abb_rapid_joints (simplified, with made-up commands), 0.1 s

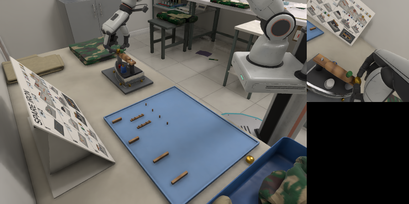R joints 8 42 71 23 56 -85, 800 7 130, 0 0 -100, 76 65 0, 10, tips 24 44 154, 25 87 157, 9 63 98, -14 59 88, -31 58 79. Torso joints 466. Base. Camera 537 955 551, 7 -79 -61, -100 -8 -2
MoveAbsJ [8.4,41.7,71.0,23.1,55.7,-84.6], v10, fine, tool0;
g_MoveTo 10.2;
Set_thumb [23.7,43.9,154.4];
Set_index [25.2,87.5,157.3];
Set_middle [9.3,63.4,98.5];
Set_ring [-13.8,59.2,87.7];
Set_little [-30.8,57.8,79.4];
Set_torso [465.9];
Set_base [0.0,0.0,0.0];

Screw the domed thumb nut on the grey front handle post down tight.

MoveAbsJ [8.4,41.6,71.2,23.2,55.5,-84.6], v20, fine, tool0;
g_MoveTo 14.7;
Set_thumb [19.7,40.9,154.4];
Set_index [29.2,90.5,157.3];
Set_middle [9.3,63.4,98.6];
Set_ring [-13.9,59.1,87.1];
Set_little [-30.5,57.8,79.5];
Set_base [0.1,0.2,0.0];
